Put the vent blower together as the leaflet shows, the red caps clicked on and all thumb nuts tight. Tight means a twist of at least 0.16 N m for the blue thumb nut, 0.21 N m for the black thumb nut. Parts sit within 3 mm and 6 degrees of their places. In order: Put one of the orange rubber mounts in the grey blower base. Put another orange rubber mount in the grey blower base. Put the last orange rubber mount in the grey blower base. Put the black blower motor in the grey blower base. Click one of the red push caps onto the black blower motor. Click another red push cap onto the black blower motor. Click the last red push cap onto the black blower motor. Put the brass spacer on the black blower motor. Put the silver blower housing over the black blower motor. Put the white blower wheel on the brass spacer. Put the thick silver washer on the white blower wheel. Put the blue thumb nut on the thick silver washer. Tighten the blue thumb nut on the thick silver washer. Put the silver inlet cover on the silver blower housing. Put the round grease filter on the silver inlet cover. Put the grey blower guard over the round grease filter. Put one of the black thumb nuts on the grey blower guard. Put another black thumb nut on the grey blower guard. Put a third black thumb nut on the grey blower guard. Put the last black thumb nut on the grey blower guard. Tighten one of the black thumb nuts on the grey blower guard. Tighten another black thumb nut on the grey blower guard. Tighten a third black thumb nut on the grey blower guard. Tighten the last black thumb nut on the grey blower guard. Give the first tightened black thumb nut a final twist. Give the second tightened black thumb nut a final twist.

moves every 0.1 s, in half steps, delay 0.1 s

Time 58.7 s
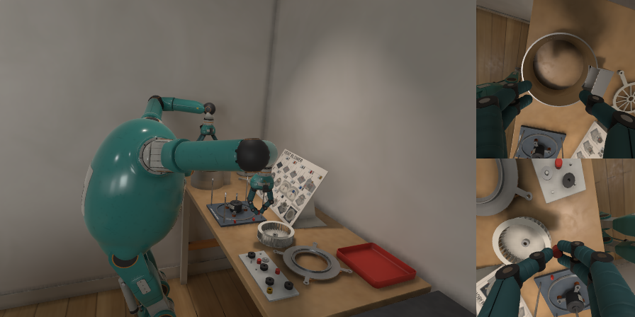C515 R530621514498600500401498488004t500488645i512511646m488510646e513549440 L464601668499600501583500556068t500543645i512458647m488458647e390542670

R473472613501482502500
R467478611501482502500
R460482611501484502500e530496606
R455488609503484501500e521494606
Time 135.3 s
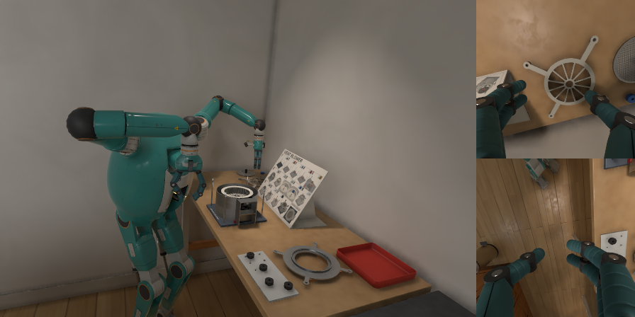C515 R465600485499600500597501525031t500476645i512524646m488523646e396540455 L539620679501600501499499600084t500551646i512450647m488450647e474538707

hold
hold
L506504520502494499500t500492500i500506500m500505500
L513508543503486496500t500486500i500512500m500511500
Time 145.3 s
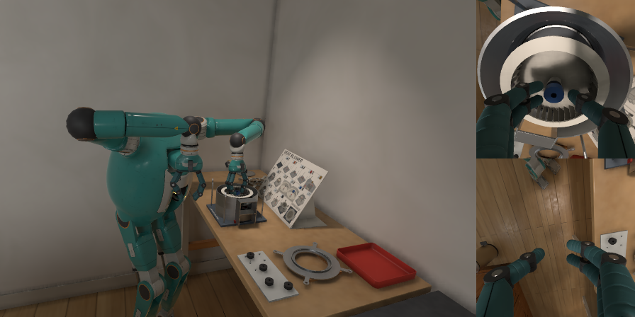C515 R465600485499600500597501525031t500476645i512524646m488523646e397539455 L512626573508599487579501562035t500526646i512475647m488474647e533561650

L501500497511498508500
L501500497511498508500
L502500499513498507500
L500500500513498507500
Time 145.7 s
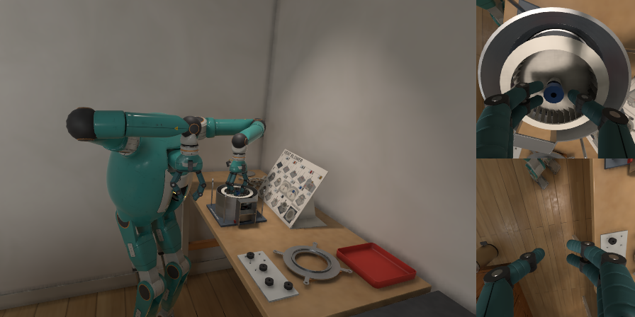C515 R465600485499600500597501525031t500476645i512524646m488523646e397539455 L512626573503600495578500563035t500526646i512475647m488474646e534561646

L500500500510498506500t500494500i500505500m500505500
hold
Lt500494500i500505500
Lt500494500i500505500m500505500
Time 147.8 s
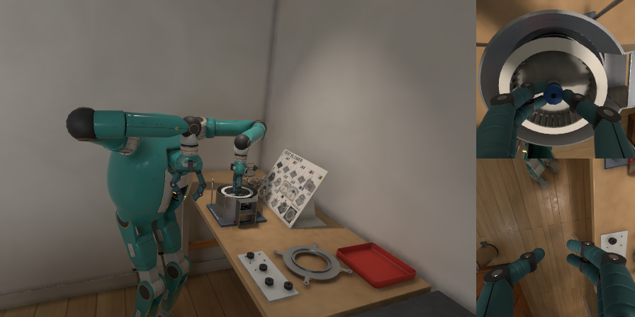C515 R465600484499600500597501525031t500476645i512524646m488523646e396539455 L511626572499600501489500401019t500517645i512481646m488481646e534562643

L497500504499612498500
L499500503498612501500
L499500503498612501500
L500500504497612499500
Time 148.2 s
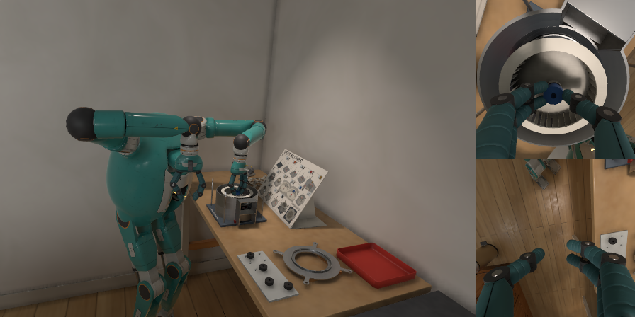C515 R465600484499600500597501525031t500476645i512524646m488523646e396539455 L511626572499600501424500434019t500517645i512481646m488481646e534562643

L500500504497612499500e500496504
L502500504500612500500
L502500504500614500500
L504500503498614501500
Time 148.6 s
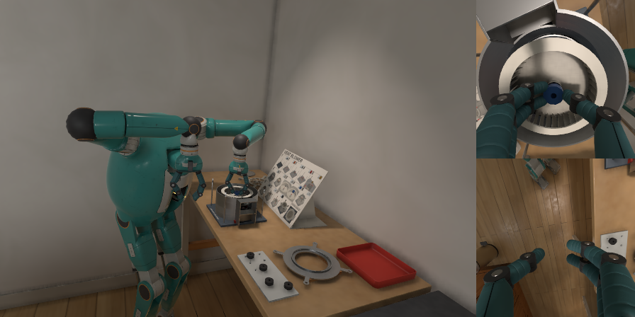C515 R465600485499600500597501525031t500476645i512524646m488523646e397540455 L510626573500600501401499513019t500517645i512481646m488481646e534562643

L504500503497612499500e498496505
L504500503497610499500
L504500500500612500500
L504500500500612500500
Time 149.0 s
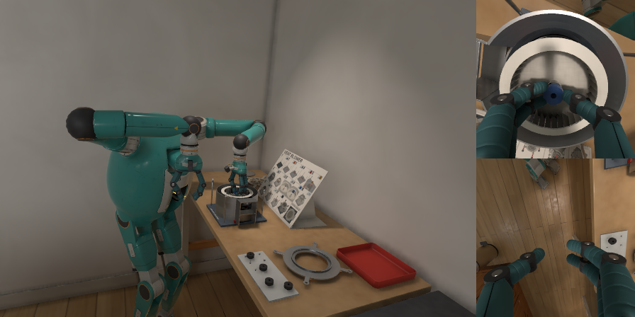C515 R465600485499600500597501525031t500476645i512524646m488523646e397539455 L511626573500600501454499589019t500517645i512481646m488481646e534563644

L504500500498612501500
L503500501497588499500t500486495i500511497m500511497
L502500499499542498500t500501500i500501500m500501500
Lt500501500i500499500m500499500
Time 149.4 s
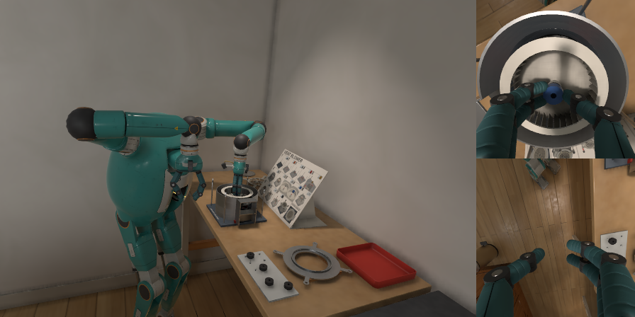C515 R465600485499600500597501525031t500476645i512524646m488523646e397539455 L511626574500600500513500599021t500518646i512481647m488480647e534563644

Lt500502500i500497500m500497500
Lt500502500i500496500m500496500
Lt500506500i500495500m500494500
Lt500506500m500497500
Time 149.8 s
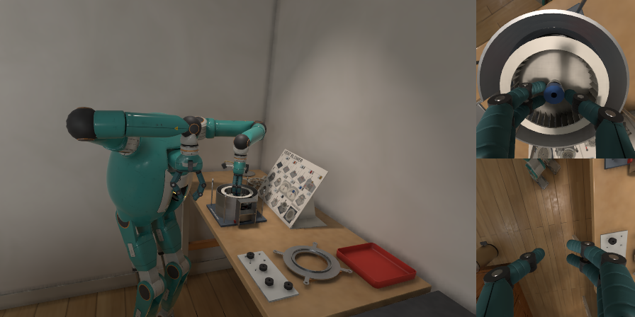C515 R465600485499600500597501525031t500476645i512524646m488523646e397539455 L511626573500600500513500599029t500522646i512477647m488476647e534563644

hold
hold
hold
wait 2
L498500501501452502500e499492498
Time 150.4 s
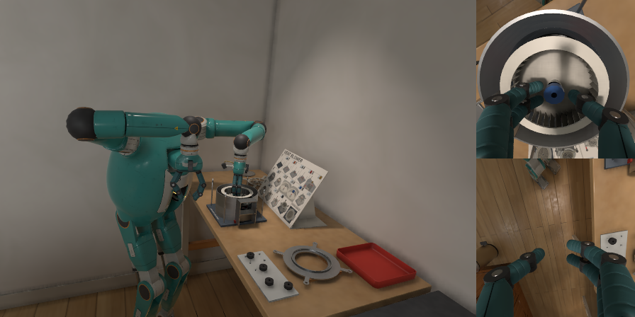C515 R465600485499600500597501525031t500476645i512524646m488523646e397539455 L511626573500600500513500599035t500527646i512474647m488475647e534563644

L498500501501404502500
L497498499502388499500
L497500499502386499500
L499500498500384500500e501496497
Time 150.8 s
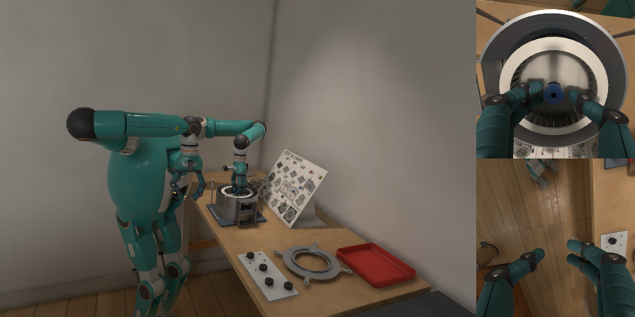C515 R465600485499600500597501525031t500476645i512524646m488523646e396539455 L511626573500600501439499579035t500527646i512474647m488475647e534563644

L499500498501382502500
L499500498501384502500
L498498496502384499500
L499500498502384499500e500496496
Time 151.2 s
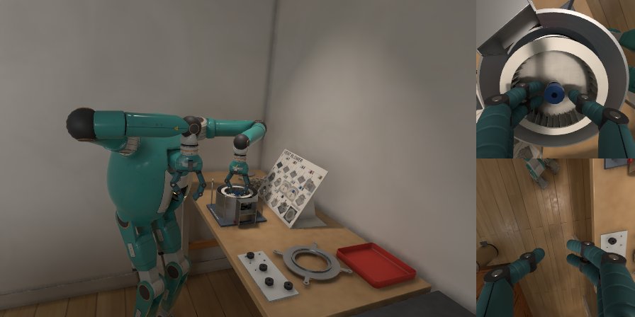C515 R465600485499600500597501525031t500476645i512524646m488523646e397540455 L511626573499600501401499514035t500527646i512474647m488475647e534562643

L501500497500384500500
L501500497501386502500
L501500497503386501500
L502500499502384499500e499494498
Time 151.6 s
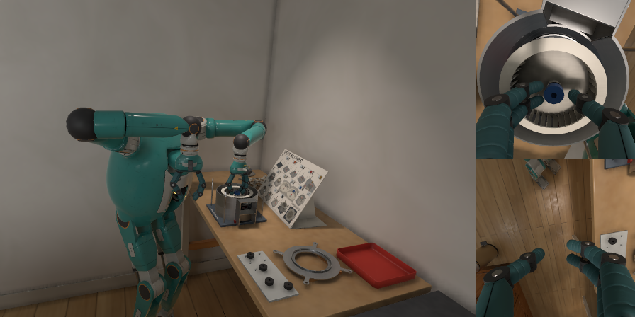C515 R465600485499600500597501525031t500476645i512524646m488523646e397540455 L511626572499600501433500425035t500527646i512474647m488475647e534562642

L502500499502384499500
L502500499500384500500
L502502499501384502500
L503500501503384501500e500494500
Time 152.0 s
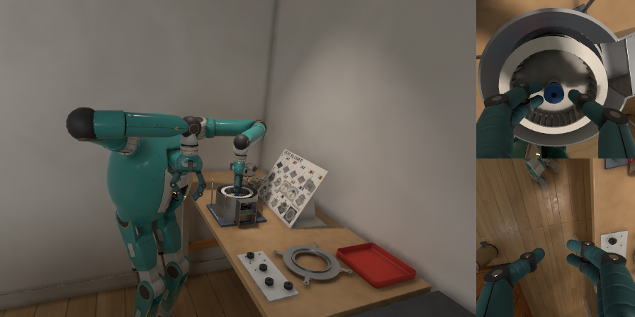C515 R465600485499600500597501525031t500476645i512524646m488523646e397540455 L511626572499600501515501401035t500527646i512474647m488475647e534562643

L503500501502384499500
L501500502502384499500
L501500502500386500500
L501500502500386500500
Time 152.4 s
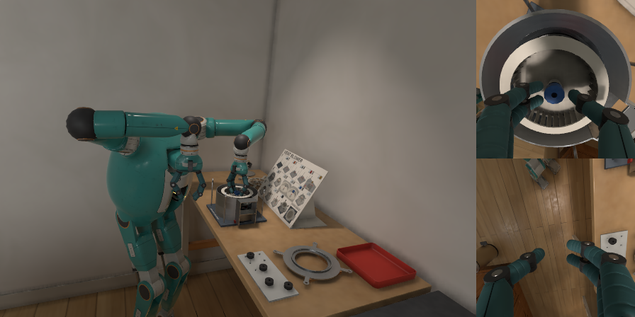C515 R465600485499600500597501525031t500476645i512524646m488523646e397539455 L512626572500600501586501448035t500527646i512474647m488475647e534561643

L501500502503384501500e501492502
L502500504503384501500
L501500502502392499500t500495500i500505500m500504500
L498500501500432500500t500494500m500505500
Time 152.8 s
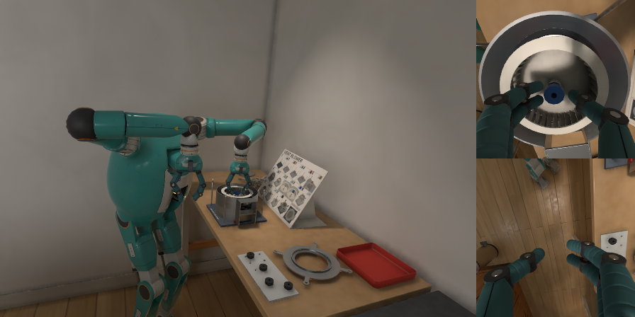C515 R465600485499600500597501525031t500476645i512524646m488523646e397540455 L512626573500600501595500531033t500526646i512475647m488476647e534561643

Lt500494500i500505500m500505500
Lt500494500i500506500m500505500
Lt500494500i500505500m500505500
Lt500500499i500502500m500501500
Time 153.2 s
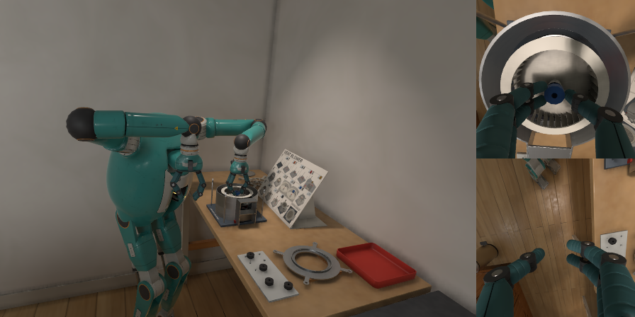C515 R465600485499600500597501525031t500476645i512524646m488523646e397540455 L511626573500600501592500540023t500521646i512481647m488480647e534561643

Lt500489495i500508497m500507497
Lt500479490i500516494m500515494
L500500500500508500500t500472486i500521491m500521491
L502498499500548500500
L501498497500590500500
L499498498497610499500i500521491e499496498
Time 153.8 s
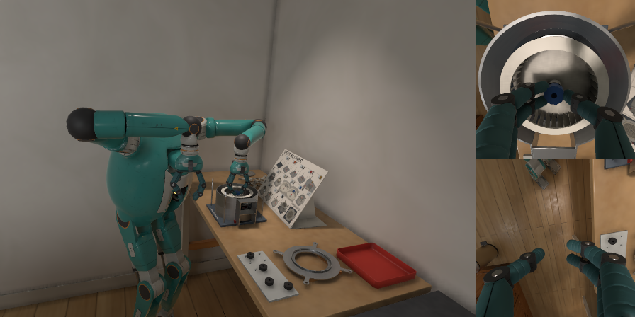C515 R465600485499600500597501525031t500476645i512524646m488523646e397540455 L512626573499600501599501516019t500518645i512482646m488482646e534561643

L499498498497614499500
L499498498499614498500
L499498498500614500500
L499498498498614501500
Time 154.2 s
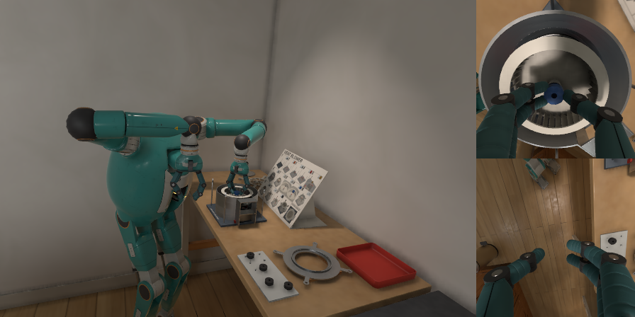C515 R465600485499600500597501525031t500476645i512524646m488523646e397540455 L512626573500600501583501444019t500518645i512482646m488482646e534561643

L497498499497614499500e500498500
L497498499497614499500
L497498499498614501500
L498498501498614501500
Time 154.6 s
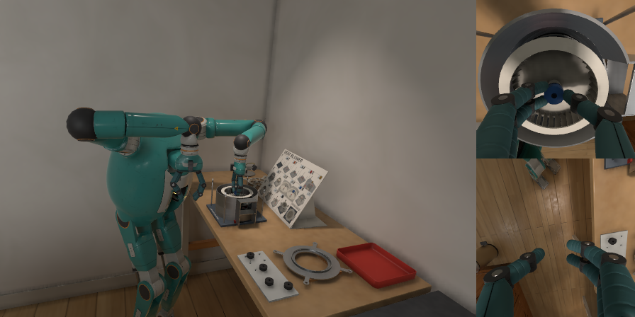C515 R465600485499600500597501525031t500476645i512524646m488523646e397540455 L511626572500600501512501401019t500518645i512482646m488482646e534562643

L498498501497614499500e498496501
L498498501497614499500
L498498501497616499500
L498500501498614501500
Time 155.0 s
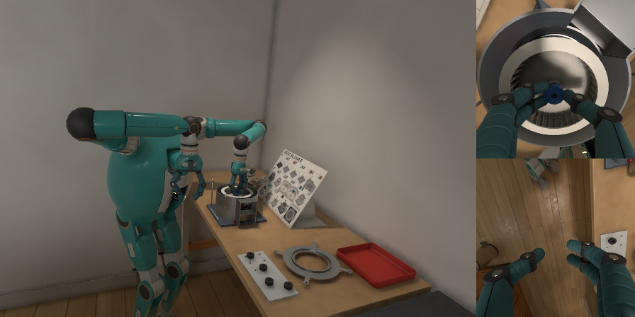C515 R465600485499600500597501525031t500476645i512524646m488523646e396539455 L511626573500600501425500434019t500518645i512482646m488482646e534562643

L499498503498614501500
L499498503498614501500e499494503
L499498503499614498500
L501498502499616498500
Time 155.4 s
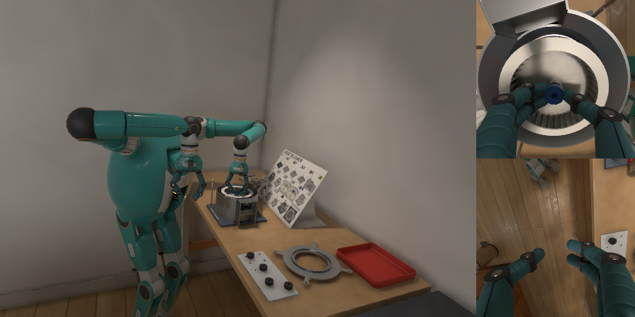C515 R465600485499600500597501525031t500476645i512524646m488523646e397539455 L511626573499600501400499504019t500518645i512482646m488482646e534562643

L501498502498614501500
L501498502499614503500
L501498502500614500500e501496502
L501498502500614500500
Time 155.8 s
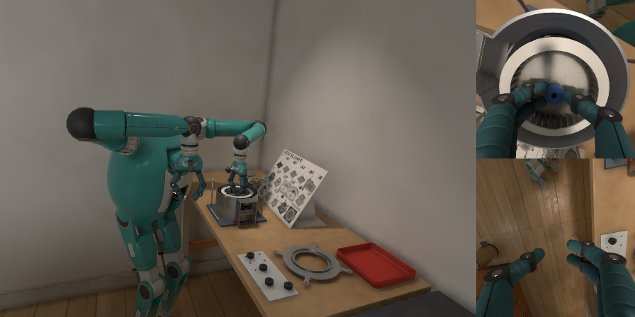C515 R465600485499600500597501525031t500476645i512524646m488523646e397539455 L511626573499600501439499579019t500518645i512482646m488482646e534563644

L503498501500608500500t500480492i500516494m500515495
L503498501498566501500t500493498i500506499m500505499
L500498500500522500500t500501500i500499500m500499500
Lt500502500i500498500m500498500
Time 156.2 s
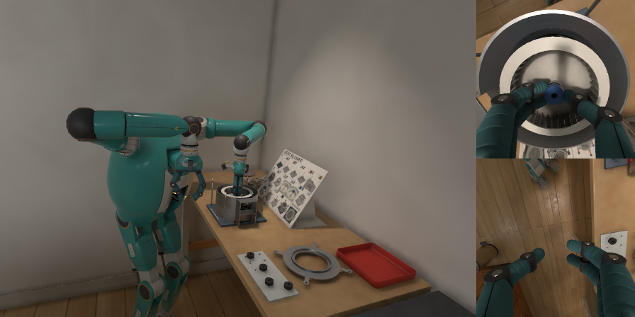C515 R465600485499600500597501525031t500476645i512524646m488523646e397540455 L511626573499600500506500600021t500519645i512481647m488481646e534563644

L500500500t500503499i500497499m500497499
L500500500500500500500t500503499i500496499m500496499
Lt500505500i500495500m500495500
hold
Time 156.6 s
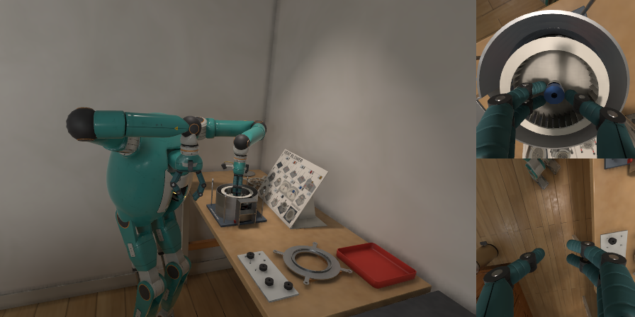C515 R465600485499600500597501525031t500476645i512524646m488523646e397540455 L511626573500600501507499600028t500523645i512477646m488477646e534563644

Lm500498501
hold
hold
L498500501500452500500
L498500501500402500500e500494500
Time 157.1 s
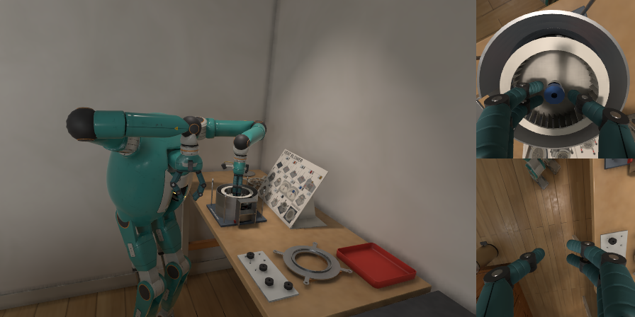C515 R465600485499600500597501525031t500476645i512524646m488523646e397540455 L511626573500600501502499600034t500526645i512475647m488474647e534563644

L497500499503386501500
L497500499503386501500
L499498498500384500500
L499500498500384500500e498496501
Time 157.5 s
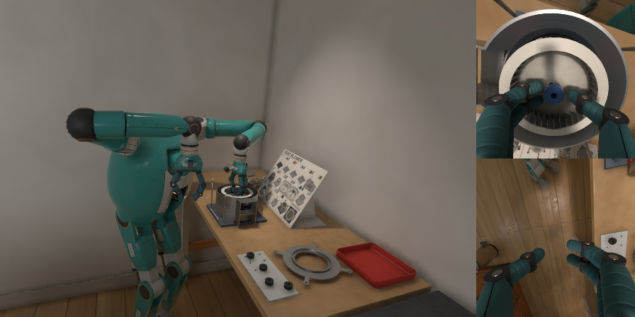C515 R465600485499600500597501525031t500476645i512524646m488523646e397540455 L511626573499600501426499567034t500526645i512475647m488474647e534563643

L499500498502384499500
L499500498502384499500
L499502498501384502500
L501500497500384500500e501496497
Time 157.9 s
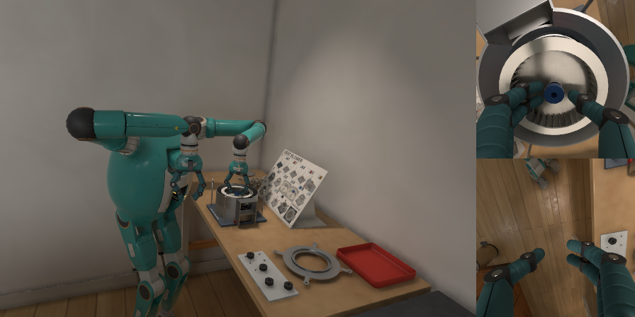C515 R465600485499600500597501525031t500476645i512524646m488523646e397540455 L510626573500600501401500486034t500526645i512475647m488474647e534563643

L501500497502384499500
L501498497503384501500
L504498498500384500500
L502500499500384500500e498496501
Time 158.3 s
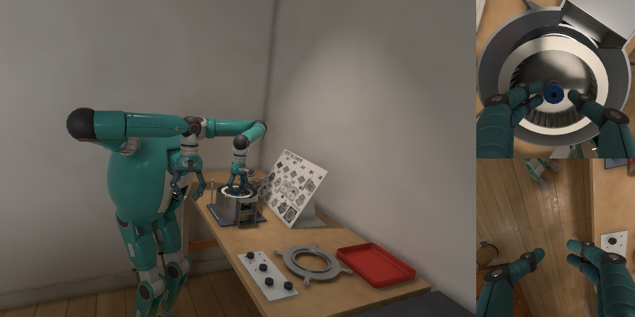C515 R465600485499600500597501525031t500476645i512524646m488523646e397540455 L511626572499600501448501414034t500526645i512475647m488475647e534562643

L502500499503386501500
L503500501503384501500
L503502501502384499500
L503500501502386499500e499494503
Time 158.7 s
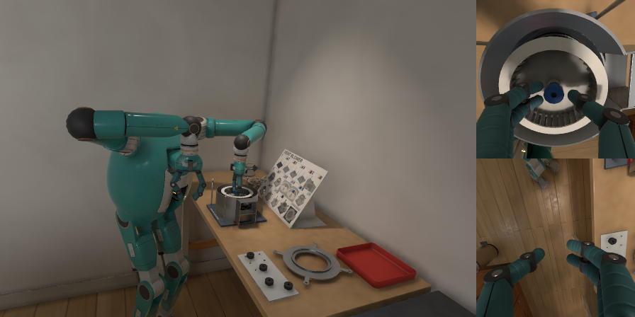C515 R465600485499600500597501525031t500476645i512524646m488523646e397540455 L511626572499600501533501406034t500526645i512475647m488475647e534562643

L501500502500386500500
L501500502500384500500
L501502502503384501500
L501500502503384501500e500494500
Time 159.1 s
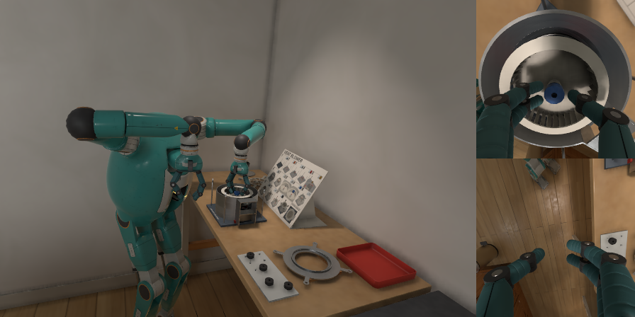C515 R465600485499600500597501525031t500476645i512524646m488523646e397539455 L512626573500600500593501464034t500526645i512475647m488475647e534562643

L499500503502384499500
L499498503502392499500t500497500i500504500m500504500
L501498502500432500500t500496500i500505500m500505500
Li500505500m500505500
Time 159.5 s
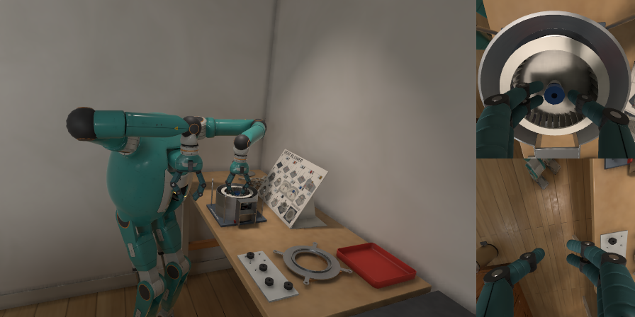C515 R465600485499600500597501525031t500476645i512524646m488523646e397539455 L512626573500600501590500543031t500525645i512476647m488476647e534561644

L500502500500496500500t500496501i500505500m500505500
Lt500496501i500505500m500505500
L500500500t500496500i500501500m500501500
Lt500495498i500504498m500504498
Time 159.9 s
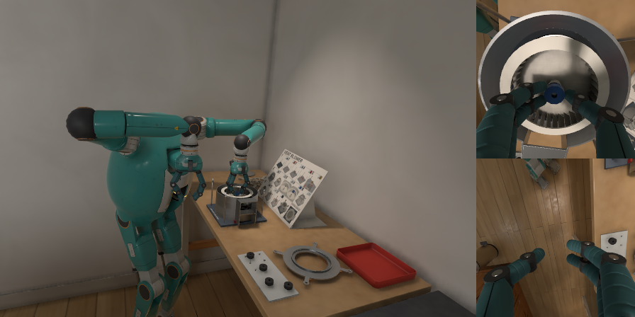C515 R465600485499600500597501525031t500476645i512524646m488523646e396539455 L512626573500600501588500547024t500521646i512480647m488480647e534561644

Lt500485494i500512496m500512496
Lt500476488i500520492m500520492
Lt500474487i500522491m500522491
L500500500500508500500
L500500500500548500500
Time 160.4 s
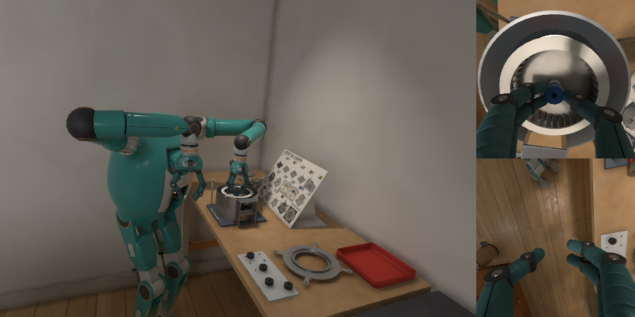C515 R465600485499600500597501525031t500476645i512524646m488523646e397539455 L512626573500600501589500546019t500518645i512482646m488482646e534561644

L501498497498592501500
L501498497498612501500e501496497
L499500498499616498500
L499500498499616498500
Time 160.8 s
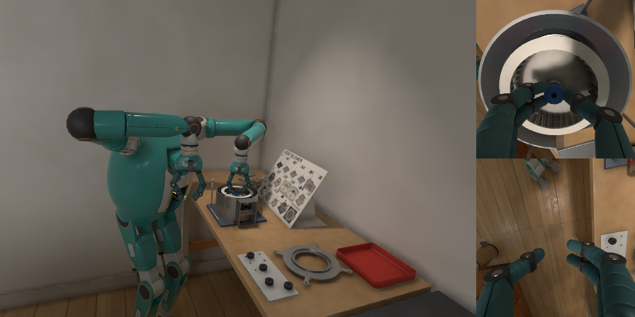C515 R465600485499600500597501525031t500476645i512524646m488523646e397539455 L512626573499600501598501481019t500518645i512482646m488482646e534561643

L499498498498618501500
L499500498498616501500
L499500498497616499500e499496498
L497498499497616499500
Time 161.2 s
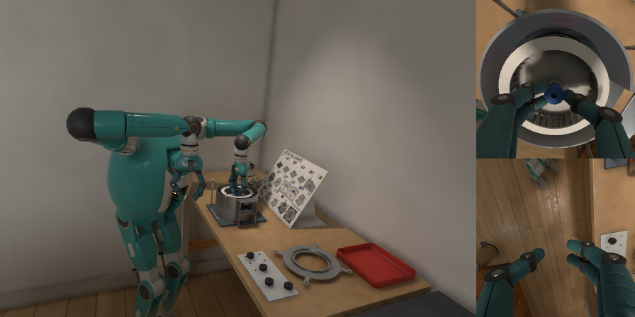C515 R465600485499600500597501525031t500476645i512524646m488523646e397540455 L511627572499600501548501412019t500518645i512482646m488482646e534562643

L497500499497616499500
L497500499498616501500
L497498499498616501500
L498500501497616499500e500496500
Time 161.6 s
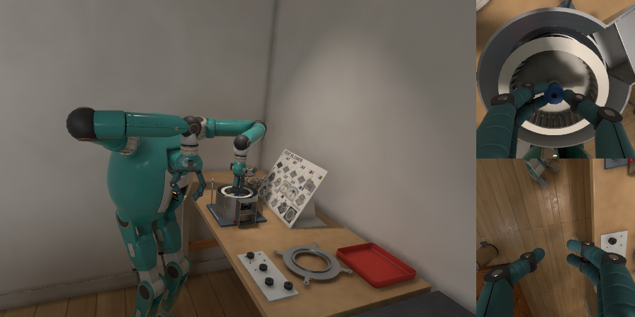C515 R465600485499600500597501525031t500476645i512524646m488523646e397539455 L511626572499600501453501412019t500518645i512482646m488482646e534563642

L498500501497616499500
L498498501497616499500
L498500501498616501500
L499500503498616501500
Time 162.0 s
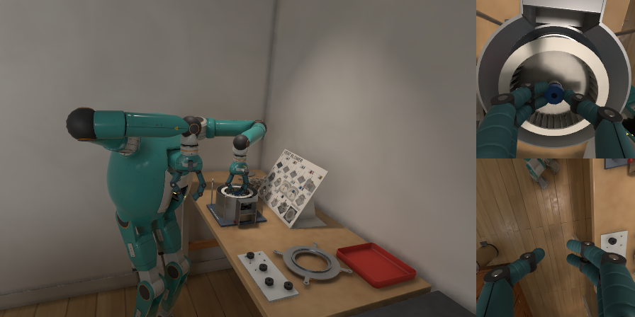C515 R465600485499600500597501525031t500476645i512524646m488523646e397540455 L511627573500600501402500480019t500518645i512482646m488482646e534563643

L499498503498616501500e499496503
L499500503498614501500
L501500502498616501500
L501498502500616500500
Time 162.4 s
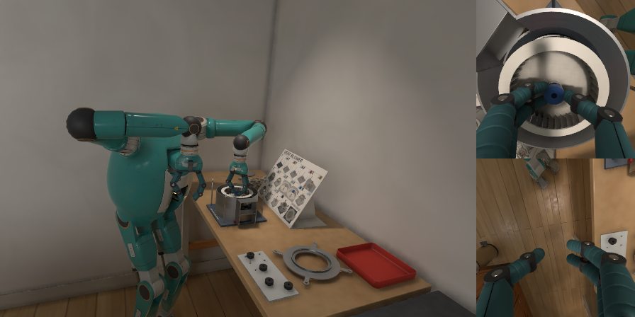C515 R465600485499600500597501525031t500476645i512524646m488523646e397540455 L511627573499600501416499554019t500518645i512482646m488482646e534562643

L501500502499616498500
L501500502498616501500e499496503
L503498501498608501500t500481491i500516494m500516494
L500500500500566500500t500493498i500506499m500506499
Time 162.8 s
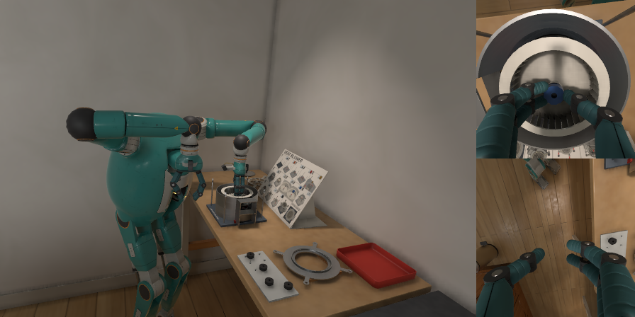C515 R465600485499600500597501525031t500476645i512524646m488523646e397540455 L511627573499600500487499599019t500518645i512482646m488482646e534563644

L500500500500524500500t500501500i500499500m500499500
Lt500502500i500498500m500498500
Lt500503500i500497500m500497500
Lt500503500i500496500m500496500
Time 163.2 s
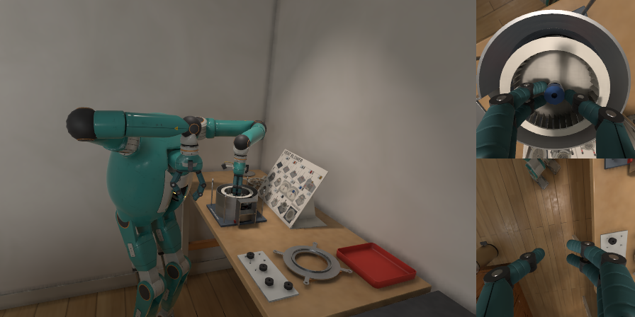C515 R465600485499600500597501525031t500476645i512524646m488523646e397540455 L511627573499600500507500600024t500521645i512480647m488480647e534563644

Lt500505500i500495500m500495500
hold
hold
hold
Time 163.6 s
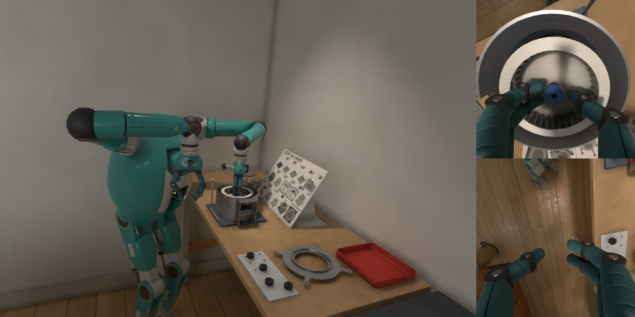C515 R465600485499600500597501525031t500476645i512524646m488523646e397540455 L511627573499600500506500600035t500526645i512475647m488475647e534563644

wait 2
L500498500502452499500
L498498501502404499500
L497500499502386499500e499496498
L497500499501384502500
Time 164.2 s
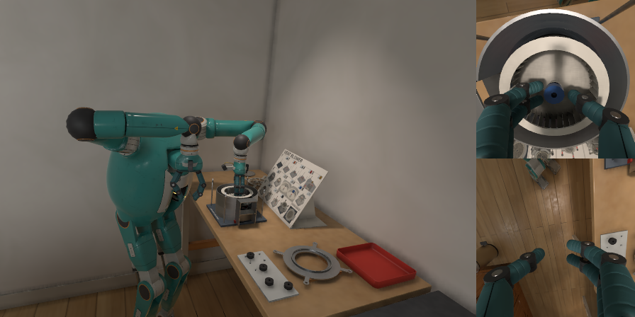C515 R465600485499600500597501525031t500476645i512524646m488523646e396539455 L511626573500600501461499592035t500526645i512475647m488474647e534563644

L499500498500384500500
L499502498502384499500
L498500496503384501500e502496495
L499500498501386502500
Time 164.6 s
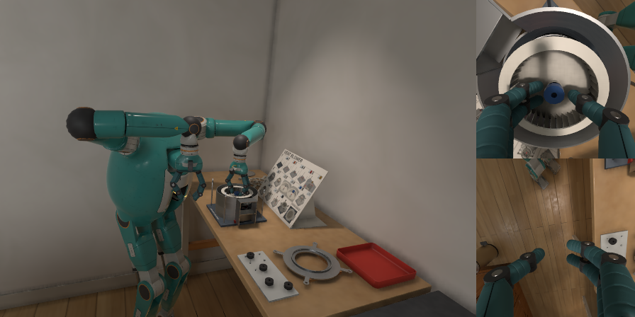C515 R465600485499600500597501525031t500476645i512524646m488523646e397539455 L511627573500600501404499529035t500526645i512475647m488474647e534563643

L501500497500384500500
L501498497502384499500
L501500497502384499500e500494496
L501500497502384499500
